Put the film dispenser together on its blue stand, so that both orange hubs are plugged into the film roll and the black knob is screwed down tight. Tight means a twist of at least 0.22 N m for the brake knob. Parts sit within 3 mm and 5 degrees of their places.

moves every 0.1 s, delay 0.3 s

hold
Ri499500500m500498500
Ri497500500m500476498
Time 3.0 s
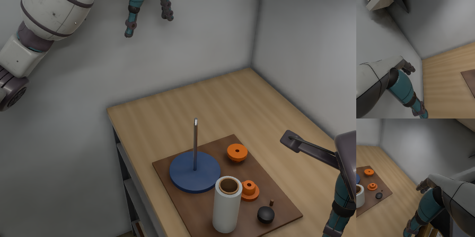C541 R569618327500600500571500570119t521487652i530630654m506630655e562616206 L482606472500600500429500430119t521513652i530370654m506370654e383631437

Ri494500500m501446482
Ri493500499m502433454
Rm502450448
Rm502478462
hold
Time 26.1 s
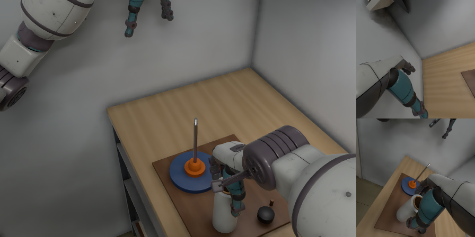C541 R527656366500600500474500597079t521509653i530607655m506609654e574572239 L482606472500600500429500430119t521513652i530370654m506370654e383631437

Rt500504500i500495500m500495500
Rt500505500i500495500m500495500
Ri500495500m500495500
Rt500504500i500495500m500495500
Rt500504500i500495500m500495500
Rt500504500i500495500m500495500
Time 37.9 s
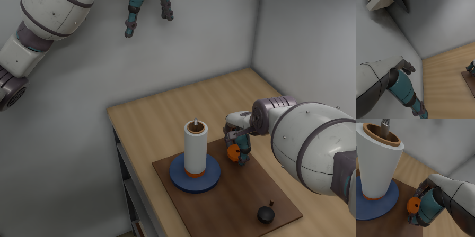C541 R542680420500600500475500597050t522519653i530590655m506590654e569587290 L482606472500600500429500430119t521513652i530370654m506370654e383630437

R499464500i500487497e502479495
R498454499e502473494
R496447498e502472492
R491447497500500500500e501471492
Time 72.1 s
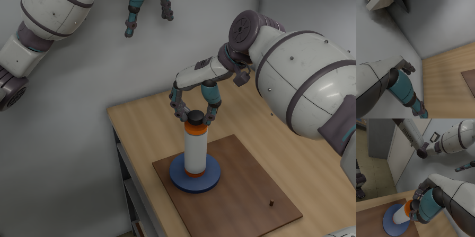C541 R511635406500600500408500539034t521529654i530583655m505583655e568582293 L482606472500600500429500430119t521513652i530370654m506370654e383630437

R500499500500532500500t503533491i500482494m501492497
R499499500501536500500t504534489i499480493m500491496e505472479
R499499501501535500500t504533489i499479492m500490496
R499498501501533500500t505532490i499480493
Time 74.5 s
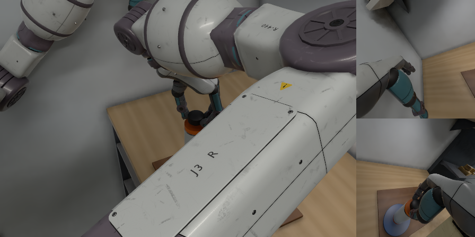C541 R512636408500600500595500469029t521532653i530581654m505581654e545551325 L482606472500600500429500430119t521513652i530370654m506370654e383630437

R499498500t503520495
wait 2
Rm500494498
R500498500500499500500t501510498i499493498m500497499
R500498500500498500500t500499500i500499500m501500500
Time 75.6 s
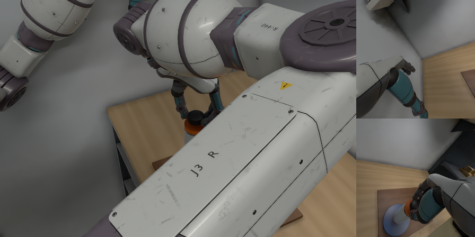C541 R512635408501600500596499473034t521529653i530584655m506583654e545550324 L482606472500600500429500430119t521513652i530370654m506370654e383630437

R499499500500452500500t500494500i500508499m500508499e522489465
R499500499501444500500t500496500i500506499m501508499
R499500498501443501500i500503500m500504500e531500449
R499502497500444501500m500500501e532506446
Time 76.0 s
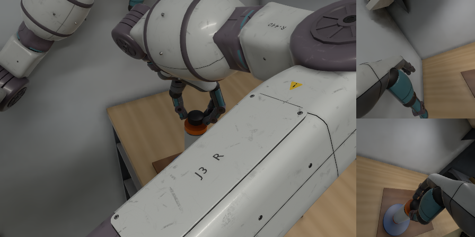C541 R511635408500600500600500498037t521528653i530586655m505586655e548548320 L482606473500600500429500430119t521513652i530370654m506370654e383631437

R499500498501445501500e528509448
R500499499501451502500t500501500m500499500
R500501498501457502500e515505465
R500501499501461502500e509497473
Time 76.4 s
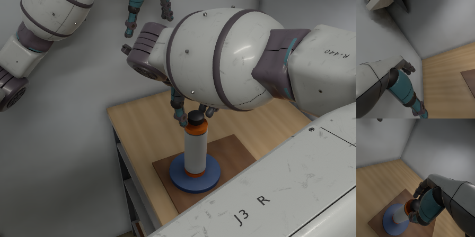C541 R510635408502600499563500578048t521524653i530592655m506592655e561547296 L482606472500600500429500430119t521513652i530370654m506370654e383630437

R500500499501465502500
R500501499500469502500
R502501499500472502500
R501501500500472502500
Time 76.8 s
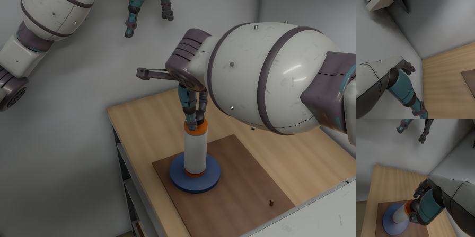C541 R510635407502600499512501599046t521525653i530592655m506591654e565548287 L482606472500600500429500430119t521513652i530370654m506370654e383630437

R501501500500471502500e510538497
R501500500500470501500e511557501
R501501499499469501500e509564504
R501502499499467501500
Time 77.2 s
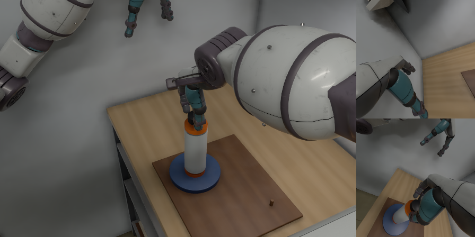C541 R510635407501600500464500593046t521525653i530592655m506591654e568557283 L482606472500600500429500430119t521513652i530370654m506370654e383630437

R501502499499463501500
R500500499499460501500
R499501500499467501500
R499501500499483501500e494506516
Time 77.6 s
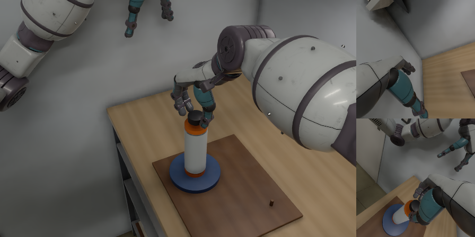C541 R511635406501600501426500567046t521525653i530592655m506591654e570577287 L482606472500600500429500430119t521513652i530370654m506370654e383630437

hold
hold
R500501499499500500500
Rt500503500i500496500m500497500
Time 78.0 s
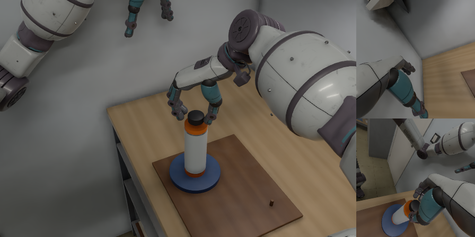C541 R511635406500600501407499536046t521525653i530592655m506591654e568582293 L482606473500600500429500430119t521513652i530370654m506370654e383630437

R500501501499502500500t500506500i500493500m500493500
R500501500499503500500t500509500i500490500m500490500
R500500499500503500500t500499500m500493500
R499500500500506500500t501506499i499498499m500501499
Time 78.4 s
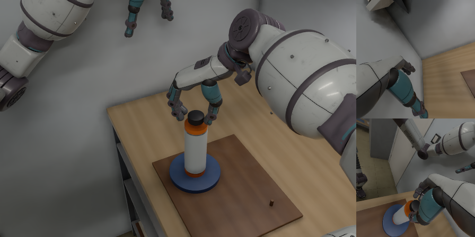C541 R511635406500600500407500536043t521526653i530590655m506590654e568582293 L482606472500600500429500430119t521513652i530370654m506370654e383630437

R499500500500511500500t502518496i499493497m500499498
R499500500500519500500t503531491i499486495m500495497
R499499501501529500500t503528492e507481478
R498498501501535500500t503529491i500484495m500494498
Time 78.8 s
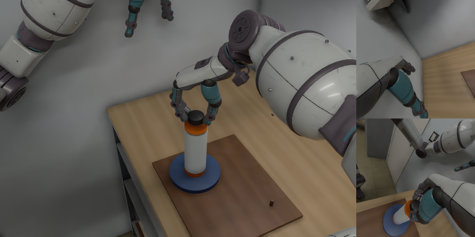C541 R511635406500600499410500543034t521528653i530582654m506584654e569581291 L482606472500600500429500430119t521513652i530370654m506370654e383630437

R498498502501536500500t503527491m501494498
R498498502501534500500t504531490i500480494m501490497
R499498502501532500500i499480494e499470491
R499498502501532500500e499480495
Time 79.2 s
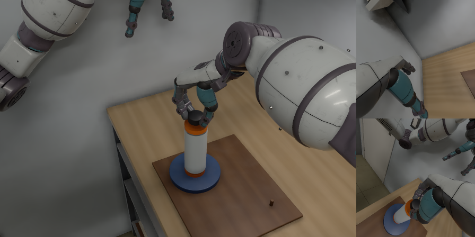C541 R511636406500600499436501576029t521533652i530581653m505583653e571572283 L482606472500600500429500430119t521513652i530370654m506370654e383630437

R499499502501533499500e500502501
R500499502501535499500e500511506
R500499502501536500500
R500499502500539499500
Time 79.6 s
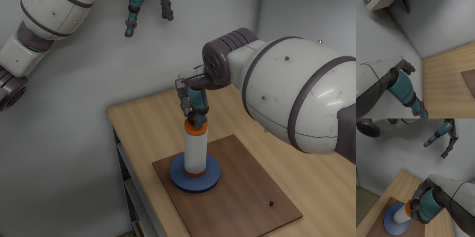C541 R510636407500600499478501597029t520532653i530580654m506583653e570566282 L482606472500600500429500430119t521513652i530370654m506370654e383631437

R501499502500542499500e489492529
R501499502500546499500
R501499501499551499500e479491547
R502499501499556498500
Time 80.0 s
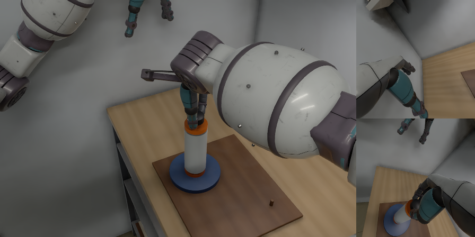C541 R510636407499600500531500595029t521532653i530580654m506583653e568566289 L482606472500600500429500430119t521513652i530370654m506370654e383631437

R502499501499558498500e470496556
R501499500498558499500e464477553
R501499499497558499500e457460551
R501499499497552498500e458457542 Le500501500
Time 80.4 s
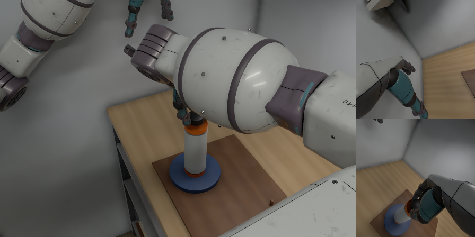C541 R511636408498600501588501548029t521532653i530580654m506583653e560565308 L482606473500600500429500430119t521513652i530370654m506370654e383630437

R500498499498532498500e472473525
R500498498498512499500
hold
hold
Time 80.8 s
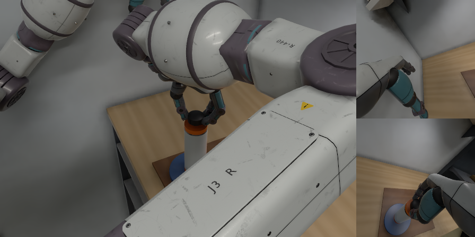C541 R511636408499600501598501480029t521533653i530581654m506583653e548553322 L482607473500600500429500430119t521513652i530370654m506370654e383631437

R500500499500500500500
hold
hold
hold
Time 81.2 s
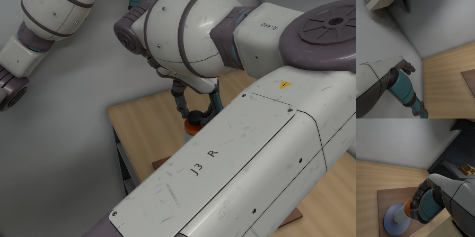C541 R512636408500600501595500469029t522533653i530581654m506583653e545550325 L482606473500600500429500430119t521513652i530370654m506370654e383631437

R500499499499499500500t503525492i499484495m500492497
R500498499499498500500t501510498i500494498m500497499
R500498499499497500500t500499500i500501500m500501500
R500498499499496500500
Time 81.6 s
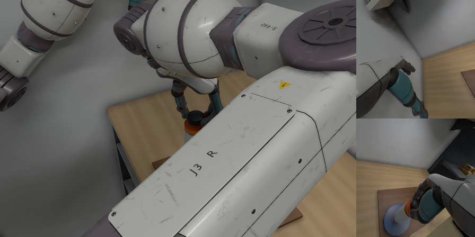C541 R512636408500600501595500469029t522533653i530581654m506583653e545550325 L482606473500600500429500430119t521513652i530370654m506370654e383631437

R500498499500491500500m500501500
R499499500500484500500t499500500i500501500m500501500
R499499500500467500500t499498500i500502500m500503500e513491479
R499499500500452501500t499494500i500507500m500507500
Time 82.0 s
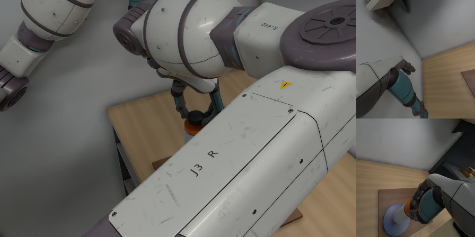C541 R512635408500600500597500477033t522530653i530583654m506584654e545550324 L482606473500600500429500430119t521513652i530370654m506370654e383631437

R498499498500444501500t499493500i500507500m500508500e528493455
R499500498501442501500t500496500m500505500
R499500498501443501500t500499500m500501500e531504446
R499501498501445501500
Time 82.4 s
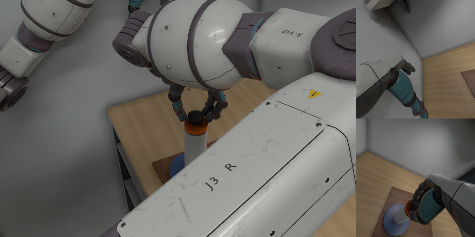C541 R511635408500600499596500527041t522527653i530587654m506589654e550547316 L481606473500600500429500430119t521513652i530370654m506370654e383631437

R499499499501451501500e523511455
R500500499501457502500e514501465
R500500499501461502500e509498473
R500499499501465502500
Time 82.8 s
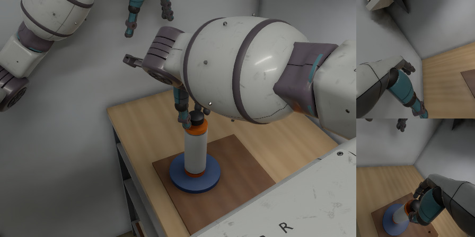C541 R510635408502600499547500588047t521524653i530591654m506592654e561548296 L482606472500600500429500430119t521513652i530370654m506370654e383631437

R500502498500469502500e507509487
R502500500500471502500
R501500500500472502500
R500502500500471502500e510539498
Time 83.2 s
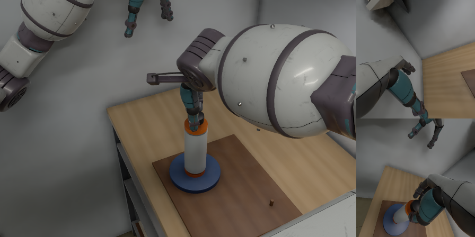C541 R510635407502600500490501599047t521524653i530591654m506592654e566549284 L481606472500600500429500430119t521513652i530370654m506370654e383631437

R501500500500470501500e512556498
R501501499500469501500e509565504
R502500499500467501500
R501503498499463501500
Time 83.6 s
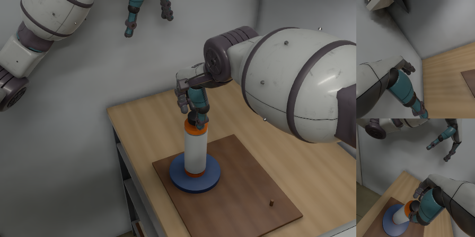C541 R510635407501600500454500589047t521524653i530591654m506592654e568557283 L481606472500600500429500430119t521513652i530370654m506370654e383631437

R500500500499459501500
R499501500499467501500e490517529
R499501500499483501500
hold
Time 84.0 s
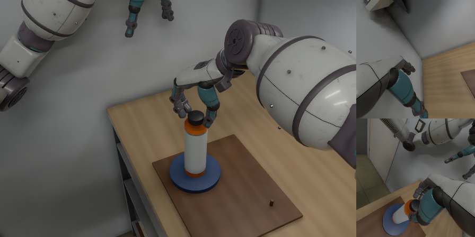C541 R511635406501600501417500556047t521524653i530591654m506592654e570578287 L482606472500600500429500430119t521513652i530370654m506370654e383631437

hold
hold
hold
R500501501
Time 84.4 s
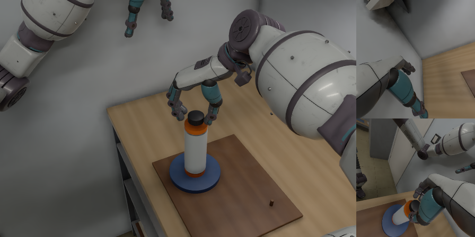C541 R511635406499600501407499536047t521524653i530591654m506592654e568582293 L482606472500600500429500430119t521513652i530370654m506370654e383631437

R500502501499500499500
R501502501
hold
hold
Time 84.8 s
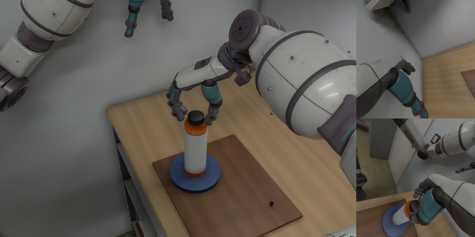C541 R511636406500600500407500536047t521524653i530591654m506592654e568582294 L482606473500600500429500430119t521513652i530370654m506370654e383631437

hold
R500500500500501500500t500503500i500498500m500498500
R499500500500502500500t500506500i500495500m500495500
R500500500500503500500t500509500i500492500m500492500
R500500500500504500500t500511500i500490500m500490500
R499500500500508500500t500502500i499500500m500501501
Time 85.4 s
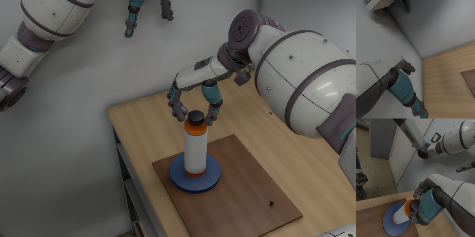C541 R511636406500600500407500536046t521525653i530591654m506591654e568582294 L482606472500600500429500430119t521513652i530370654m506370654e383631437

R498500500501515500500t501510497i499497498m500501499
R498500500501524500500t503523493i499490496m500498498e507487480
R499499501500532500500t504532490i500483495m501492497
R498498501501536501500t503530491e505473479
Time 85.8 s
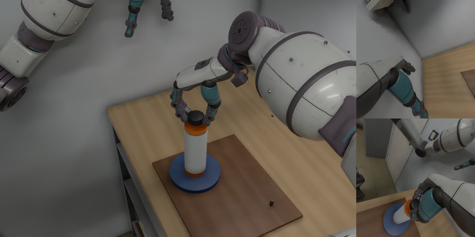C541 R511636406500600500410501543033t521530654i530583655m506583654e568582292 L482606472500600500429500430119t521513652i530370654m506370654e383631437

R498498502501535500500t503531490i500481495m500492498
R497498502501533500500m500492498
R498498502501533500500t504531490
R498499502501533500500e499491499
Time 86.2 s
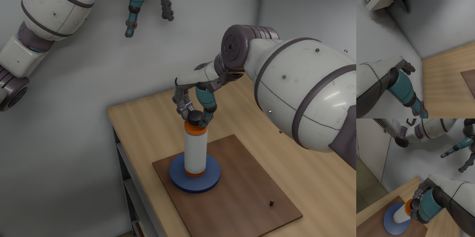C541 R511636406500600499440500580030t521533652i530582653m506584653e571571283 L482606472500600500429500430119t521513652i530370654m506370654e383631437

R498499502500534499500e500507504
R499499502500535499500
R499499503500537499500
R499499503500541499500
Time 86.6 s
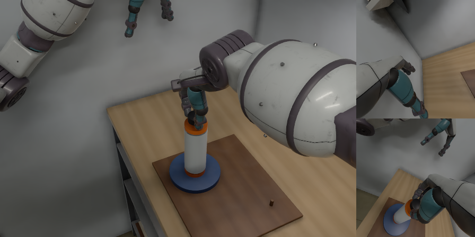C541 R510636407499600500484500599029t519533653i531581654m506583653e571568282 L482606472500600500429500430119t521513652i530370654m506370654e383631437

R500499503500544499500e487492534
R500499503500549499500
R501499503499554499500t506531489m501491497e476491552
R501499503498557499500
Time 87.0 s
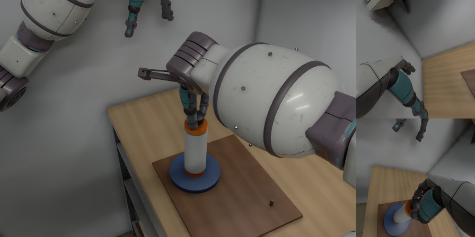C541 R510636407499600500539500592029t520533653i531581654m506583653e568567291 L482606472500600500429500430119t521513652i530370654m506370654e383631437

R501499502498558498500e467489556
R501499502498558498500e460467553
R501499501498557499500e456454548
R501499501498543499500e465464533 Le501501500
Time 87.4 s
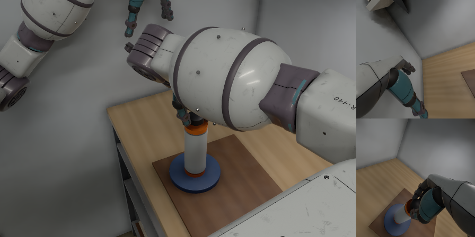C541 R511636408498600501592501538029t520533653i531581654m506583653e558565311 L481606472500600500429500430119t521513652i530370654m506370654e383631437

R501498501498521499500
R501499501499506500500
R501499500
R500500500500500500500t506530490i498482494
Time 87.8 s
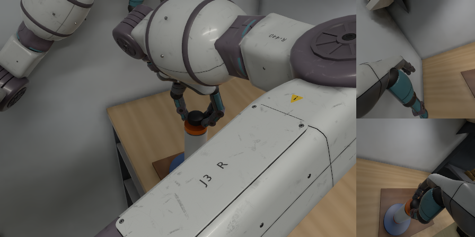C541 R511636408500600501596500471029t521534652i531581654m506584654e545552325 L481606473500600500429500430119t521513652i530370654m506370654e383631437

hold
hold
hold
hold
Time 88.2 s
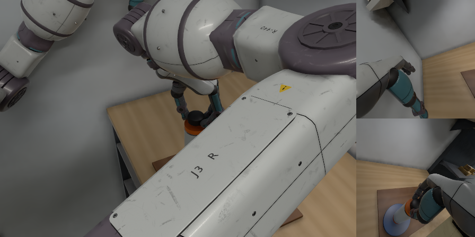C541 R511636408501600500595499469029t521533652i531581654m506583653e545552325 L482606472500600500429500430119t521513652i530370654m506370654e383631437

R501499500500499501500t502517496i500490497m500495498
R501499501500498501500t500502500i500499500m500499500
R501499501500497501500t499500500i500501500m500501500
R500499501500496500500t500500499
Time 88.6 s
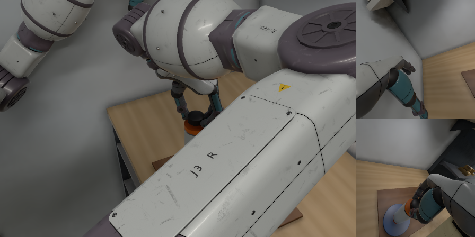C541 R511636408501600500595499470029t522533652i530582654m506583653e545552325 L482606472500600500429500430119t521513652i530370654m506370654e383631437

R500499501500492500500t500500499i500501500m500501500
R500499500500484500500i500501500m500502500
R499499500500468501500t500497500i500504500m500505500e515491477
R499500499500452501500t500493500i500507500m500507500e521489466
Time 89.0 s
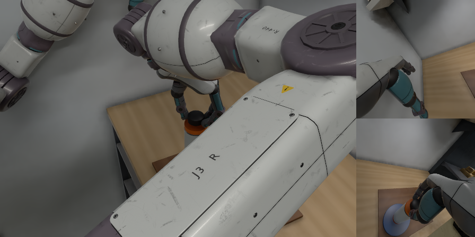C541 R512636408500600500596500473033t521530653i530583654m506584654e545551324 L482606472500600500429500430119t521513652i530370654m506370654e383631437

R499499498501444500500t500494501
R499500497501442501500m500502501e531498448
R499500498501443501500t500499501
R499499499501445501500t500501500e528509448
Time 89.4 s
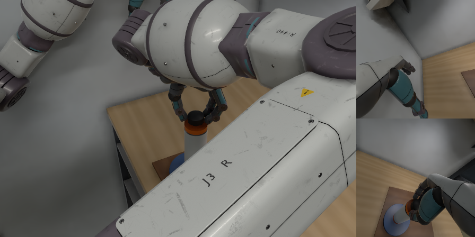C541 R511636408500600499596500527043t522526652i530588654m506590654e553548312 L481606473500600500429500430119t521513652i530370654m506370654e383630437

R499500499501451502500
R500499499501457502500e515502464
R500500499501461502500e509497473
R500499499501465502500
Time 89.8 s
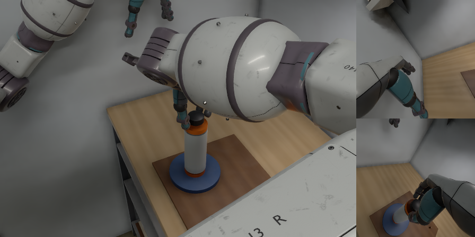C541 R510636408501600499555500583046t522524653i530591654m506591655e562549296 L482606472500600500429500430119t521513652i530370654m506370654e383631437

R500501499500469502500
R501500500501471502500e506510490
R501500500501471502500
R500500499500471501500e510537496
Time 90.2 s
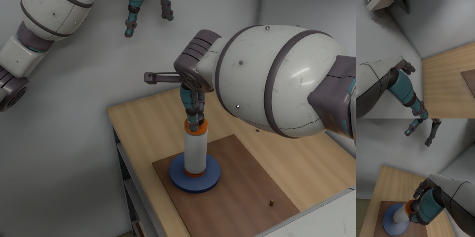C541 R510636407501600499501501600045t522525653i530591654m506591655e566549286 L481606472500600500429500430119t521513652i530370654m506370654e383631437

R500500499500470501500e511555500
R501502499499469501500e508565506
R502501500499467501500
R501502499499463501500
